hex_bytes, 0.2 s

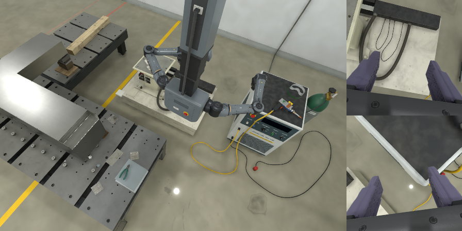R 918 1400 1198, 47 85 25, 48 0 -88, 75. L 201 1405 1525, 23 84 50, 91 0 -42, 76. Base. Camera 1944, 5 85 52, 100 -6 0

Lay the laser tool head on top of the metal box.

80080080080080080034780080080080080080031D8434CF843
